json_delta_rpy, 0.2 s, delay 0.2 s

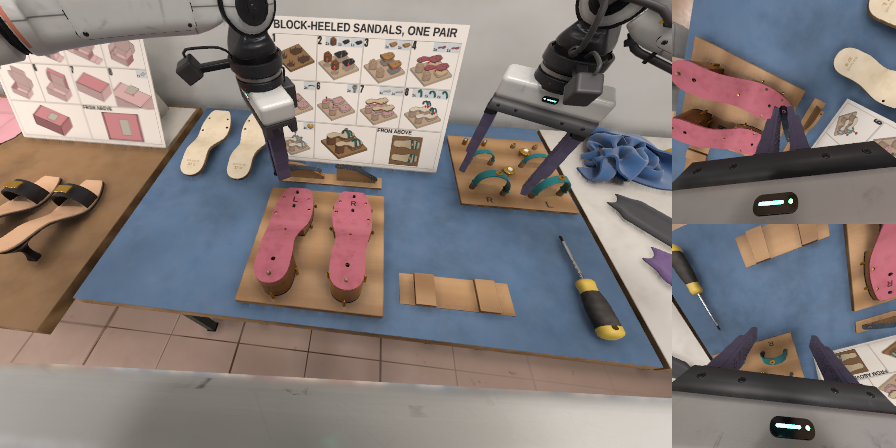R 501 -270 128, 0 0 -100, 50 87 0, 98. L 513 128 112, 1 0 -100, 86 51 0, 14. Head 3 55. Camera 142 4 462, 57 3 -82, 5 -100 0

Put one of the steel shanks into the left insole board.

{"left": {"position": {"x": -18.5, "y": -1.2, "z": 0.7}, "rotation": {"roll": 0.0, "pitch": 0.0, "yaw": 7.1}, "grip": 0.08}}
